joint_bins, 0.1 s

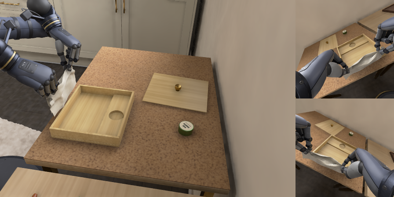R joints 106 40 -80 139 73 -97 117, 425 -76 125, 7 27 -96, 97 -25 0, 0, tips 16 40 123, 16 55 124, 7 45 63, -10 42 56, -22 42 52. L joints 74 39 -48 128 70 -93 65, 464 64 127, -9 -26 -96, -95 31 0, 0, tips 15 -37 126, 17 -52 126, 6 -45 64, -10 -43 57, -22 -41 51. Torso joints 506. Base. Camera 619 -695 557, 14 78 -61, 99 -14 5

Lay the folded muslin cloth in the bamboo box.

126 132 127 131 126 129 127 0 128 128 128 128 128 128 128 128 128 128 128 128 128 128 128 127 126 126 129 125 128 130 0 128 128 128 128 128 128 128 128 128 128 128 128 128 128 128 128 128 128 128
